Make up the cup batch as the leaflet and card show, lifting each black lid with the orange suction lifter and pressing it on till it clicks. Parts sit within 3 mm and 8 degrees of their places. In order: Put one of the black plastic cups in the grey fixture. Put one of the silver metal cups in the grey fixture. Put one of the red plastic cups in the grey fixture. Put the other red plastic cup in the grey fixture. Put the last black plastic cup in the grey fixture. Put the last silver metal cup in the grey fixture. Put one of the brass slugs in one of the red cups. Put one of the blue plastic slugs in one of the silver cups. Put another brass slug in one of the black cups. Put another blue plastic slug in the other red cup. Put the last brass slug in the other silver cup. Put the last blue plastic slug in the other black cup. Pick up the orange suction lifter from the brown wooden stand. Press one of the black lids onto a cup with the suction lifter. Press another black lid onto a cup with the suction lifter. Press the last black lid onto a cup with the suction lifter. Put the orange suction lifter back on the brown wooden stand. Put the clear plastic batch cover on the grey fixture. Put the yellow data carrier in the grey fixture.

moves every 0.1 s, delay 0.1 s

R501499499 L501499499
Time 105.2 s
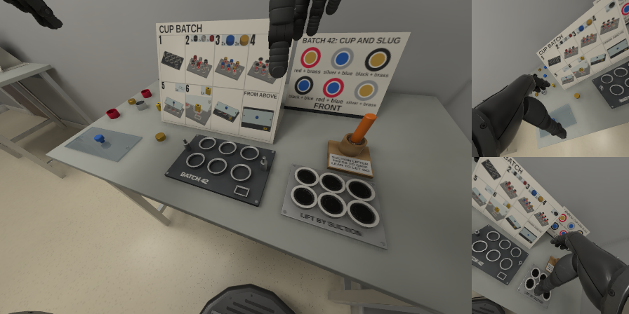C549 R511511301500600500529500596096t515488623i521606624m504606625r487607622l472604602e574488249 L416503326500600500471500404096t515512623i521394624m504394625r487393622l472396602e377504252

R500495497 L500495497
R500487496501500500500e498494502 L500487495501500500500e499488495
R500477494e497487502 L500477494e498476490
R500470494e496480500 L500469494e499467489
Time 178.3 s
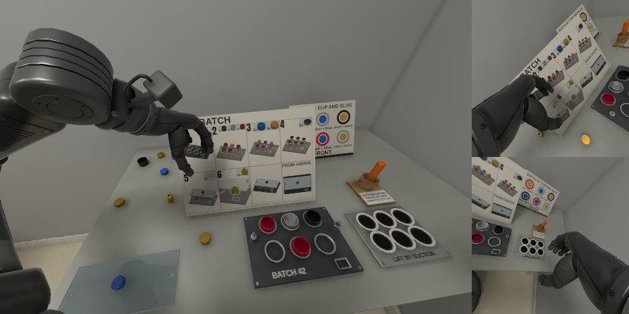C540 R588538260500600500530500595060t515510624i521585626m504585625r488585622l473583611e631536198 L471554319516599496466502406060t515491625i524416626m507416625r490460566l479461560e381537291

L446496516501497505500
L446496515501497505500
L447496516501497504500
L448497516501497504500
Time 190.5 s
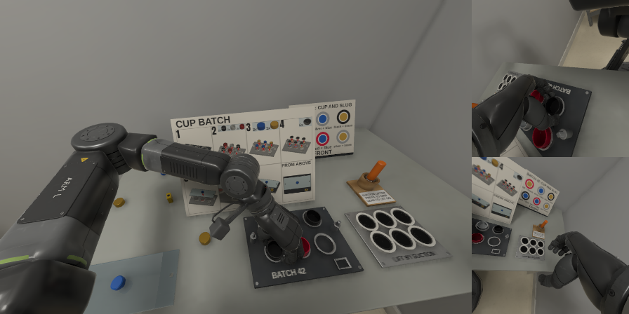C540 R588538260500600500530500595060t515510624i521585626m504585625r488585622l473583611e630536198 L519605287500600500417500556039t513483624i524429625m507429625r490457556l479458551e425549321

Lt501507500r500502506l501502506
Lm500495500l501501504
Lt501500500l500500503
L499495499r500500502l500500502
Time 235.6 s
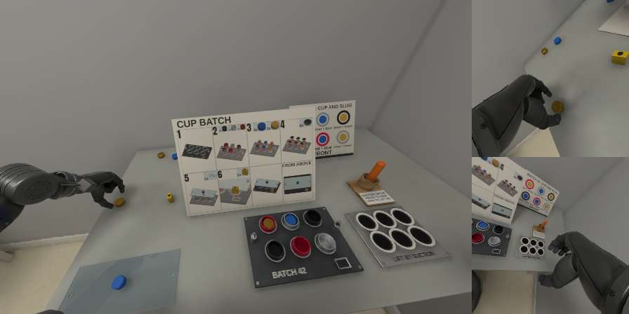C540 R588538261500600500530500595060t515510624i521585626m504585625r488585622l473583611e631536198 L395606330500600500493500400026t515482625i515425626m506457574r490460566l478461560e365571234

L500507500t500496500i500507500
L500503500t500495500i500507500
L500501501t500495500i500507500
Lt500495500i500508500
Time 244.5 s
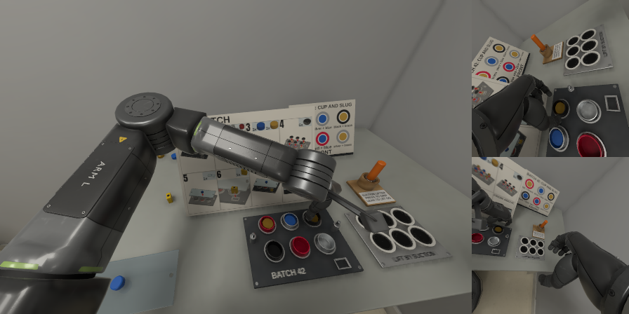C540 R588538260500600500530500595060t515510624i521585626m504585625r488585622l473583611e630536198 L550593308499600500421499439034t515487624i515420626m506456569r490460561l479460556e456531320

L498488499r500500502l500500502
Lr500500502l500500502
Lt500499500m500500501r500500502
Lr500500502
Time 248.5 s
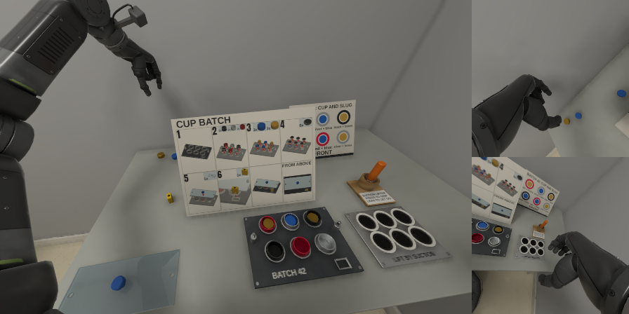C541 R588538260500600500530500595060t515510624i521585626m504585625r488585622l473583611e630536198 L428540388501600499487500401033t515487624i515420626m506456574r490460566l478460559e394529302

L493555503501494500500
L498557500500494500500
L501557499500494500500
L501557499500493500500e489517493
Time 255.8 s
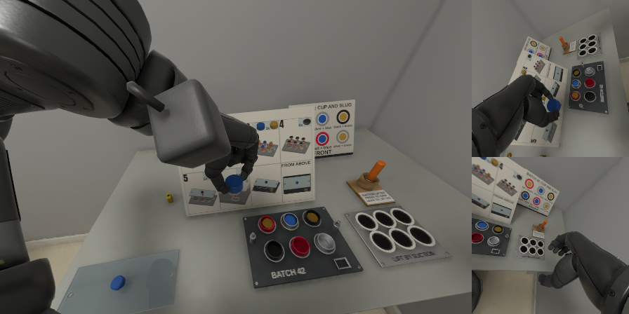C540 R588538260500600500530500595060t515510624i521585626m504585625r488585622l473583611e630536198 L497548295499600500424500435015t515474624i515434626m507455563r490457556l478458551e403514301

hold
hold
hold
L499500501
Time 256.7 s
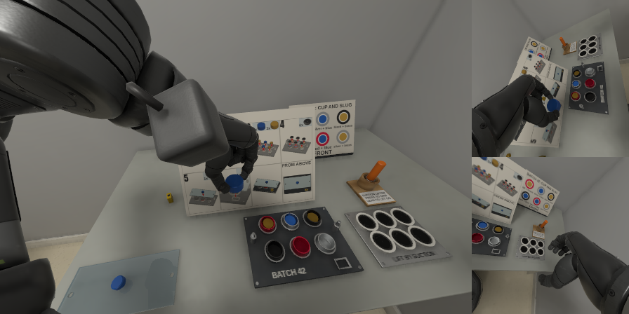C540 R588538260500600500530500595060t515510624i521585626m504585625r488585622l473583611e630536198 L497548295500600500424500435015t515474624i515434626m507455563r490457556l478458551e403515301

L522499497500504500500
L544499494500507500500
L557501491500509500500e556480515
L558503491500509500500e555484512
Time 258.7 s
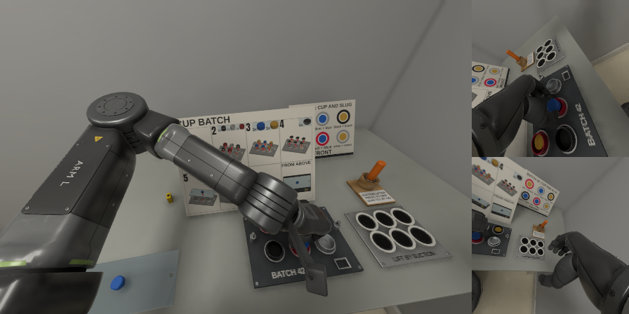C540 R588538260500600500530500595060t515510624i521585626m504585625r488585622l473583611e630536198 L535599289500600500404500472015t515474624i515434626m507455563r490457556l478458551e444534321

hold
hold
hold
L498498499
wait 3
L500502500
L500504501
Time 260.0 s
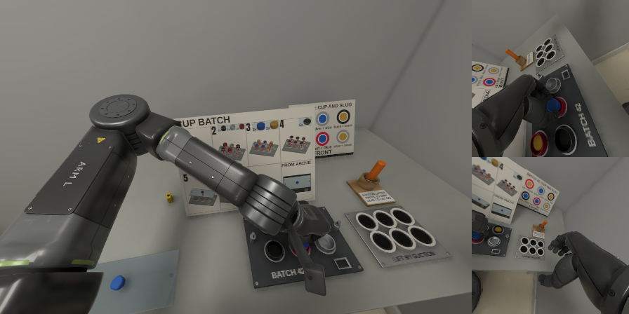C540 R588538260500600500530500595060t515510624i521585626m504585625r488585622l473583611e630536198 L535601289500600500404500472015t515474624i515434626m507455563r490457556l478458551e444535322

hold
R504502502 L499500500t501494499i501506498
R510507505 Lt501500500i500501500
R519513509 Lt500501500i500499500
R526519512 Lt500501500i500498500
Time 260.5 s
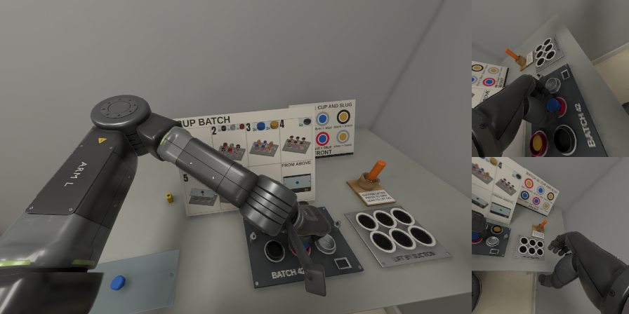C540 R591540262500600500530500595060t515509624i521585626m504585625r488585622l473583611e630539196 L535601289500600500404500472016t516476625i515433626m507455563r490457556l478458551e444535322

R534524515 Lt499502500i500498500
R537527517 L499498499t499503500i500498500
R534527516 L498491499500499500500t500508500i500492500m500501504r500502504l500501503e499490498
R527524513 L498485500t500510500i500489500m500502507
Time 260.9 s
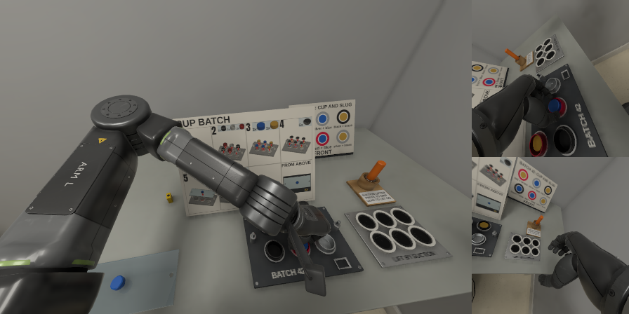C540 R605550268499600499530501595060t515509624i521585626m504585625r488585622l473583611e630547189 L535601289500600500404500472020t515478625i515430626m507455563r490457556l478458551e444534321

R515514507501500499500 L499488500500499500500t500507500m500502507r500502507l501502506
R505505502 L499495499m500500506
Lm500499504l500500503
Lm500499503r500500502l500500502
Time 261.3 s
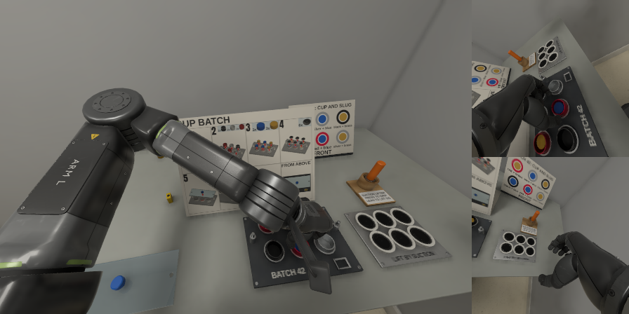C540 R611556271500600500530500595060t515509624i521585626m504585625r488585622l473583611e629550187 L535597289500600500404500471033t515486625i515420626m507457572r490460563l479461557e444532321

L499499500r500500502l500500502
hold
Lr500500502
R498498500
hold
R498498500
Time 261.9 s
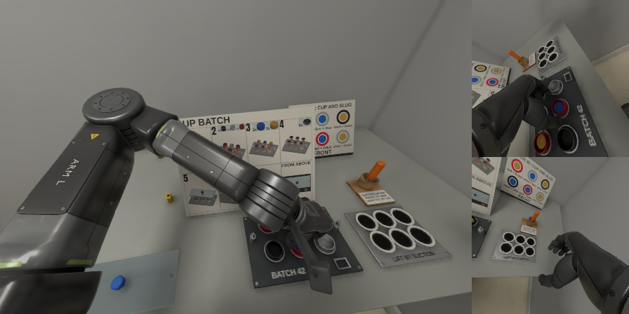C540 R611556271500600500530500595060t515509624i521585626m504585625r488585622l473583611e630550187 L535597289500600500404500471033t515487625i515420626m507456574r490460566l479461559e444532321

hold
hold
R501503501 L499482499500496500500
R503508502 L499464499500491500500
R502507501 L499449499500488500500
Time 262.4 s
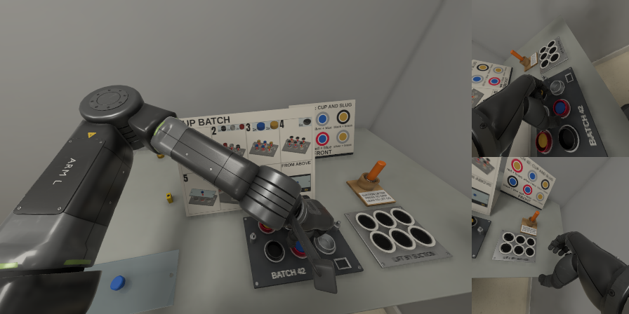C540 R611557272500600500530500595060t515509624i521585626m504585625r488585622l473583611e629550186 L535591289500600500406500466033t515487625i515420626m507456574r490460566l479461559e444528319

R500502499 L499444499500487500500e499462485
L498441500500487500500e499461482
L495442500500487500500e496465482
L487444503500487500500e489470482
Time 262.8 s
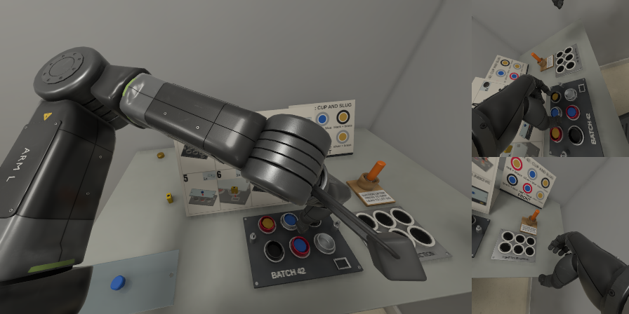C540 R612558272500600500530500595060t515509624i521585626m504585625r488585622l473583611e629550186 L535568290500600500414500449033t515487625i515420626m507456574r490460566l479461559e442513313

L478449507500486500500
L464461511500486500500
L454474515500486500500
L446486517500487500500
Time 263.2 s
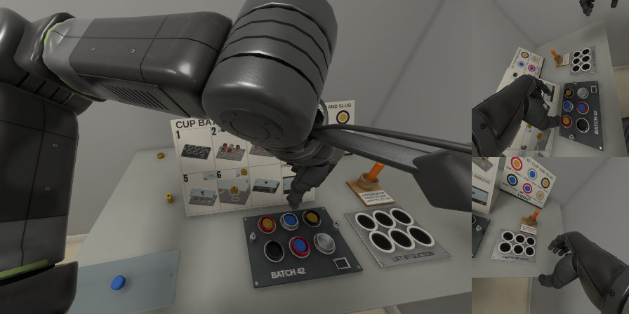C540 R612558272500600500530500595060t515509624i521585626m504585625r488585622l473583611e629550186 L522552294501600500426501433033t515487625i515420626m507456574r490460566l479461559e429507308

L445494518500487501500e449507488
L444499518500486501500e449511486
L444500518500486501500e450515484
L443500519500486501500e451519483
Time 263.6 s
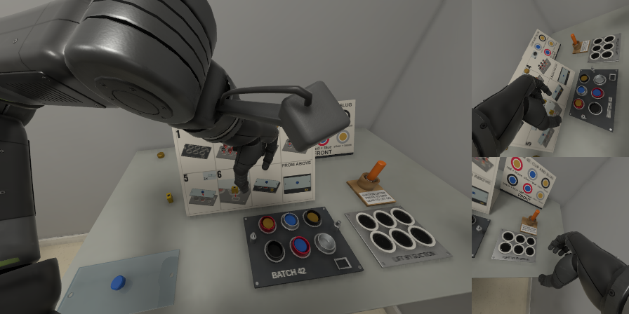C540 R612558271500600500530500595060t515509624i521585626m504585625r488585622l473583611e630550186 L500550301501600500440500420033t515487625i515420626m507456574r490460566l479461559e408511303

L443500519500487501500e453522480
L443500519500486500500e455525478
L444500519500486501500e458527478
L445499519500486501500e463527477
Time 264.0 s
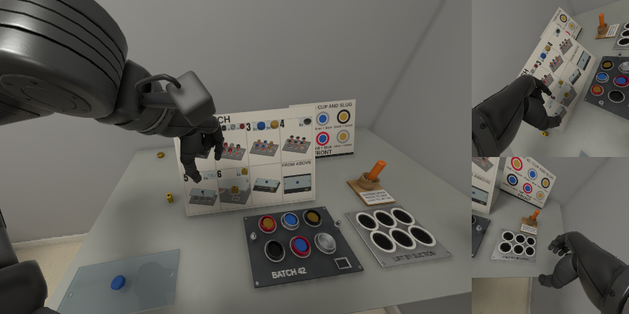C540 R612558271500600500530500595060t515509624i521585626m504585625r488585622l473583611e630551186 L478550309501600500456500410033t515487625i515420626m507456574r490460566l479461559e390521294

L445500521500487501500e466528475
L447500525500487501500
L450500530500486501500
L455500536500486501500
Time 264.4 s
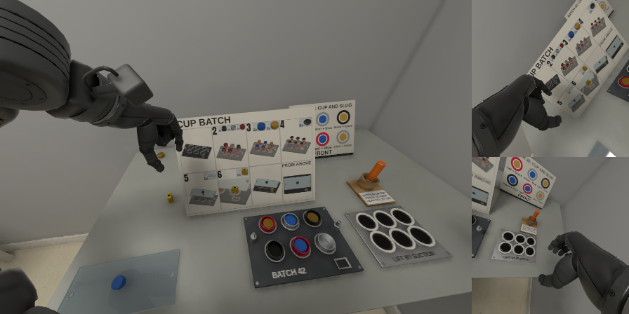C540 R612558272500600500530500595060t515509624i521585626m504585625r488585622l473583611e630551186 L457550319500600500474500404033t515487625i515420626m507456574r490460566l479461559e378533285

L458500540501486501500
L462500545501486501500
L466499548500486500500
L468499550500486500500
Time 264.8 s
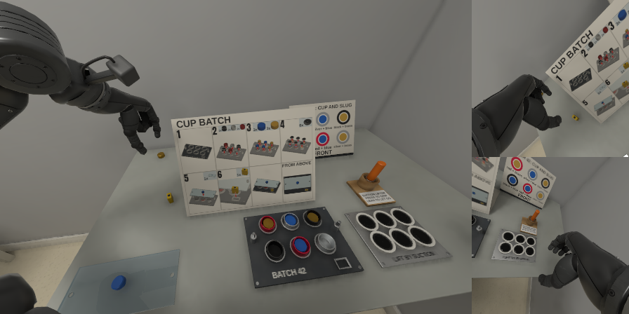C540 R612558272500600500530500595060t515509624i521585626m504585625r488585622l473583611e630551186 L441550336501600499493499400033t515487625i515420626m507456574r490460566l479461559e375538283

L470500550501487501500e504498506
L470500551501486501500e507494509
L471499551501486501500e509494512
L470499551501486501500e511493514
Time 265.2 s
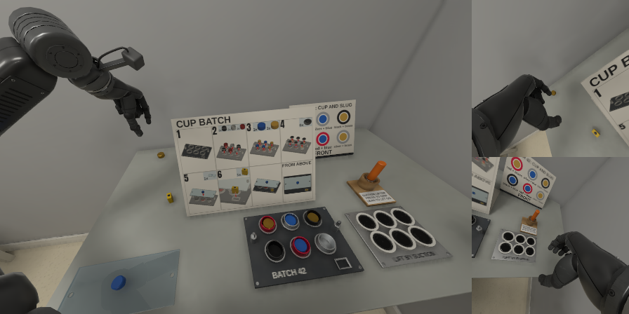C540 R612558272500600500530500595060t515509624i521585626m504585625r488585622l473583611e630551186 L429550356500600499512499401033t515487625i515420626m507456574r490460566l479461559e378537286

L471499551501487501500e513491515
L470499551502486500500
L471501550502486500500
L472509548501486501500
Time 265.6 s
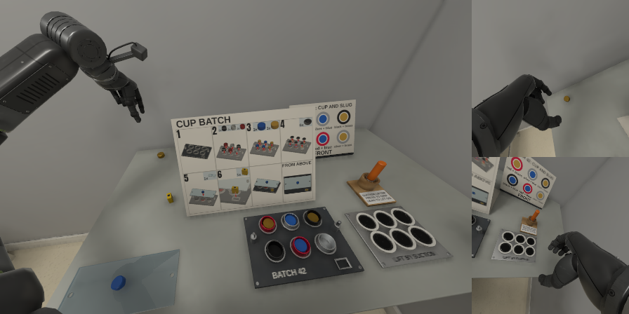C540 R612558271500600500530500595060t515509624i521585626m504585625r488585622l473583611e630550186 L417551376501600499531499405033t515487625i515420626m507456574r490460566l479461559e383533293

L474519545501486501500
L479533537501486501500
L486544526501487501500
L493553515502487501500e503514508
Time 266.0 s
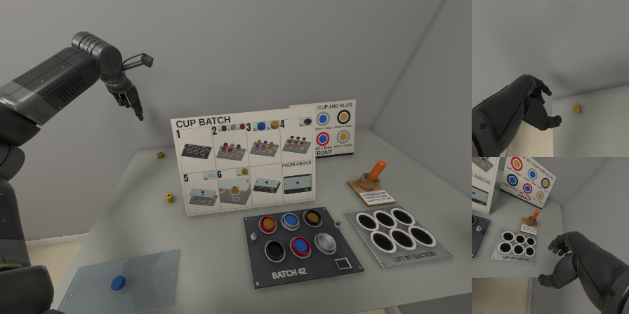C541 R612558271500600500530500595060t515509624i521585626m504585625r488585622l473583611e630550186 L408563391500600499548499412033t515487625i515420626m507456574r490460566l479461559e389535300

L498556507502486500500e500514504
L500556501501486500500e500516503
L500554500501487500500e502516506
L501549499500489500500e504514507
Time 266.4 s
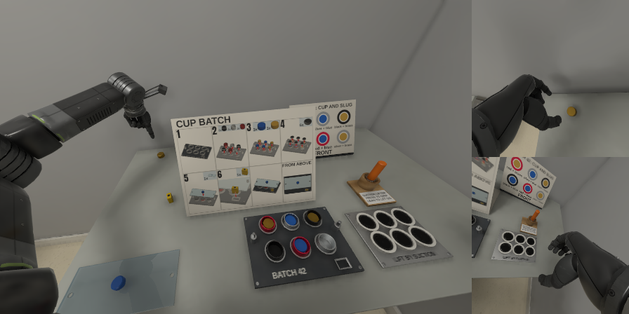C541 R612558271500600500530500595060t515509624i521585626m504585625r488585622l473583611e630550186 L407586393500600500564500423033t515487625i515420626m507456574r490460566l479461559e390541301

L501541499500490500500e505510506
L500530499500493500500
L500521499500496500500
L500512500500498500500
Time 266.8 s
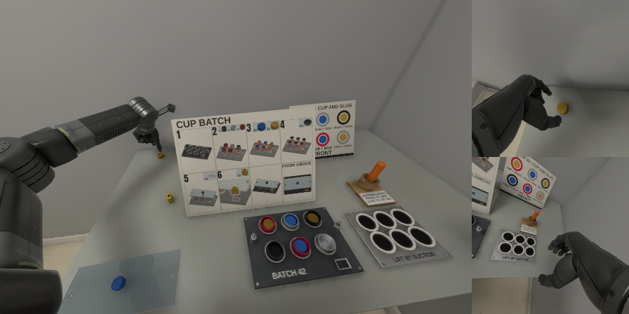C540 R612558272500600500530500595060t515509624i521585626m504585625r488585622l473583611e630551186 L407600393500600500572499430033t515487625i515420626m507456574r490460566l479461559e391545303

L500504500
L500500499
hold
hold
hold
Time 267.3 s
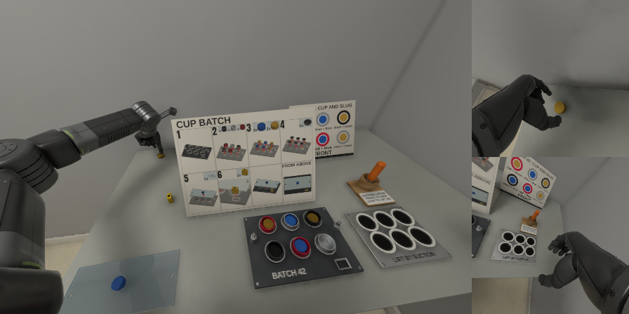C540 R612558272500600500530500595060t515509624i521585626m504585625r488585622l473583611e630551186 L407601393500600500572500431033t515487625i515420626m507456574r490460566l479461559e392546304

hold
hold
R501500499
L501499499
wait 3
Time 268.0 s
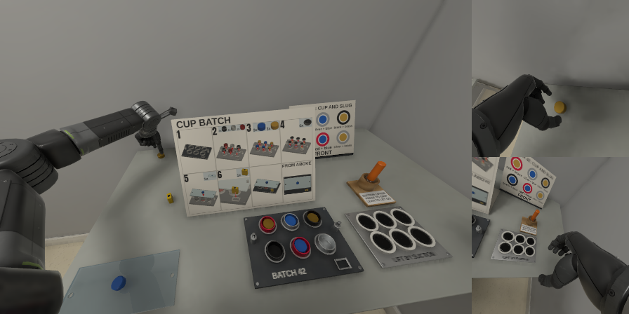C540 R612558272500600500530500595060t515509624i521585626m504585625r488585622l473583611e630551186 L408602393500600500572500431033t515487625i515420626m507456574r490460566l479461559e392546304

L500505500t500497500i500503500
L500511500501500500500t500495500i500505500
L500515500t500495500i500505500
L500514499t500496500i500506500
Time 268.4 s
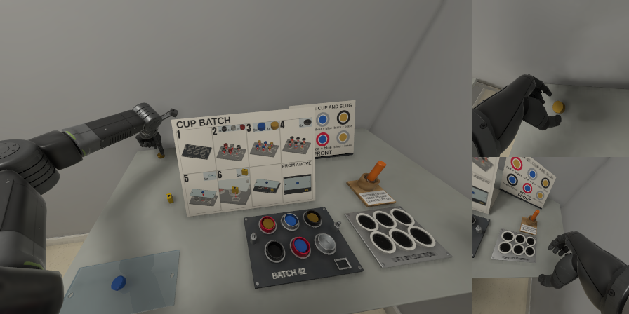C540 R612558272500600500530500595060t515509624i521585626m504585625r488585622l473583611e630551186 L408605393500600500572500431028t515483625i515423626m507456574r490460566l479461559e392547304

L500511499t500496500i500506500
L500506499t500496500i500507500
L500503499t500496500i500507500
Lt500495500i500507500
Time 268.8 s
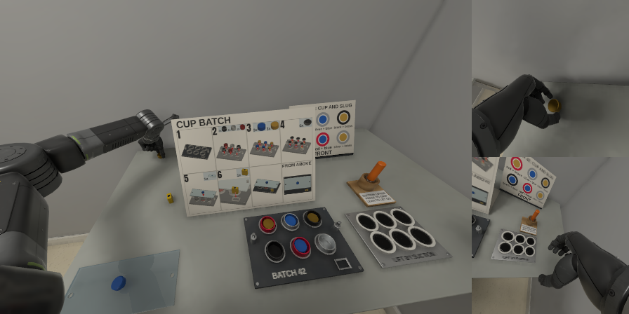C540 R612558272500600500530500595060t515509624i521585626m504585625r488585622l473583611e630551186 L408609393500600500572500431020t515479625i515431626m507456574r490460566l479461559e392549304

Lt500495500i500507500
Lt500498499i500504499
Lt500494499i501507498r500500499
Lt501489497i502511496m500500497r500500497l500500497
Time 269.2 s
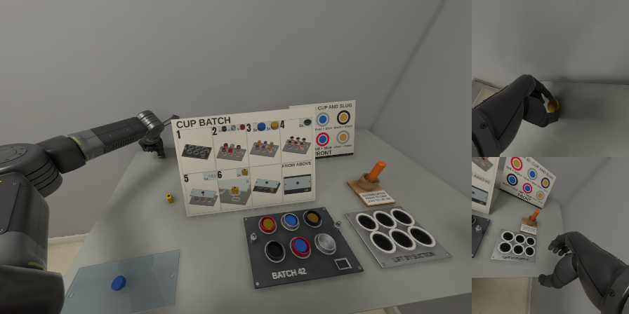C540 R612558272500600500530500595060t515509624i521585626m504585625r488585622l473583611e630551186 L408609393500600500572500431017t515477625i515435626m507456574r490460566l479461559e392549304

Lt501487497i502512496l501500497
L500497500m500500497r500500497
L500490499i501511497m500500497r500500497l501499498
L500481499500501500500m500500497l500500498
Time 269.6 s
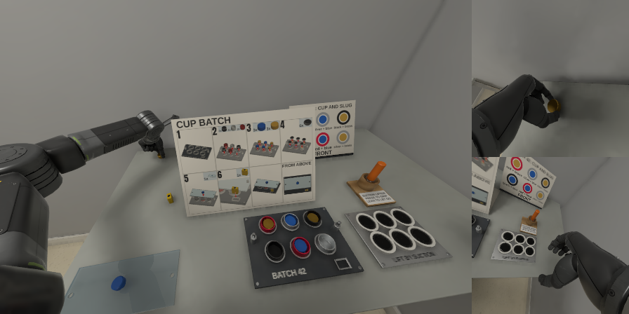C540 R612558272500600500530500595060t515509624i521585626m504585625r488585622l473583611e630551186 L408609393500600500572500431015t515476624i516436625m507456570r491460563l479461556e392548304

L500469499500504501500m500500497r499500497l500500498
L500459499500507501500m500500497r499500497l500500498
L500448499500509500500e495482493
L500442499500510500500m500500497r500499497l500499498
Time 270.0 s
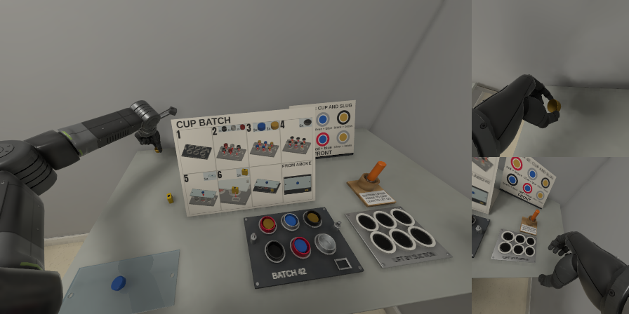C540 R612558272500600500530500595060t515509624i521585626m504585625r488585622l473583611e630551186 L408596393499600501568501426015t515476624i515436625m507456567r490460559l479460554e390544302

L499440499500511500500
L500440499500511500500
L500440499500510500500m500499498r500499499l500499499
L500440499500510500500e507479501
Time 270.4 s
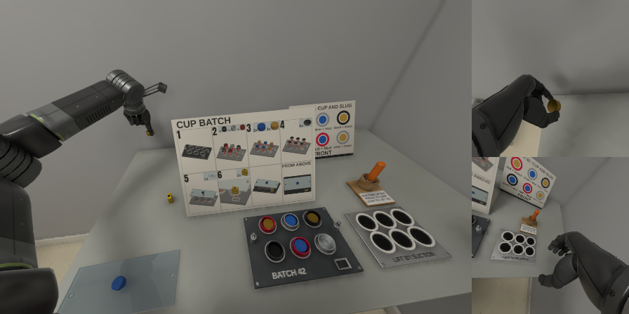C540 R612558272500600500530500595060t515509624i521585626m504585625r488585622l473583611e630551186 L408572393500600501556501417015t515476624i515436625m507456564r490459557l478459552e390537301

L500440499500511500500e509477501
L501440498500511500500r500499499e512476503
L505441495500511500500e514475504
L510443491500510500500
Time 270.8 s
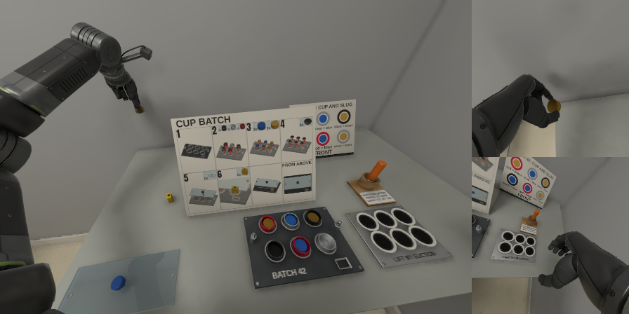C541 R612558271500600500530500595060t515509624i521585626m504585625r488585622l473583611e630551186 L408547393500600500543500410016t515476624i515436625m507455563r490458556l478458551e394527301

L521451484500510500500
L532461477500510500500
L541476471500511501500
L546488467500511500500
